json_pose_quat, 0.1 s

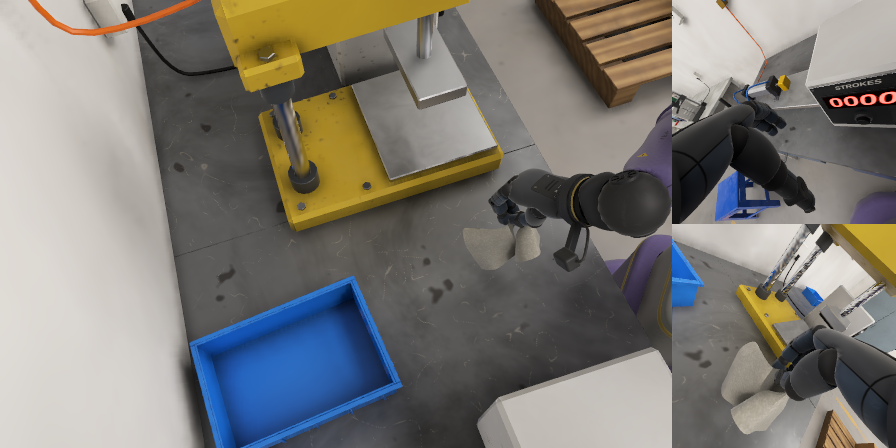R 210 -437 146, -3 -9 -100, -34 -93 9, 0, tips 18 40 102, 26 49 107, 7 49 107. L 353 -41 226, -8 0 -100, -100 0 8, 83, tips 17 11 104, 26 -92 107, 7 -92 107. Camera 618 -421 868, -35 -30 -89, -48 87 -11
{"right": {"position": [0.210, -0.437, 0.146], "rotation": [0.045, 0.983, -0.175, -0.008], "gripper": 0.000, "thumb": [0.018, 0.040, 0.102], "index": [0.026, 0.049, 0.107], "middle": [0.007, 0.049, 0.107]}, "left": {"position": [0.353, -0.041, 0.226], "rotation": [0.028, 0.707, -0.707, -0.026], "gripper": 0.083, "thumb": [0.017, 0.011, 0.104], "index": [0.026, -0.092, 0.107], "middle": [0.007, -0.092, 0.107]}}

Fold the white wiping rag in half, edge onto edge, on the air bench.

{"right": {"position": [0.209, -0.437, 0.146], "thumb": [0.022, 0.067, 0.085], "index": [0.026, 0.024, 0.090], "middle": [0.007, 0.035, 0.099]}}
